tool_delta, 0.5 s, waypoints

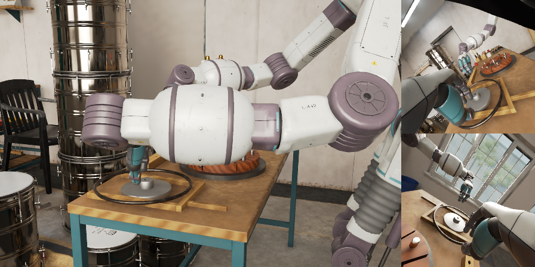R -119 285 1176, -13 94 -32, -35 -34 -87, 24, tips 21 36 153, 34 80 154, 9 80 154. L -147 289 874, -1 92 40, 2 40 -92, 20, tips 22 -38 153, 34 -78 154, 9 -78 154. Camera 390, 0 22 98, 100 -1 0

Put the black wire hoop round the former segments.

R485514537487513470493t501507499i500499500m500497500 L488526519507503506499t500500500i500500500m500500500
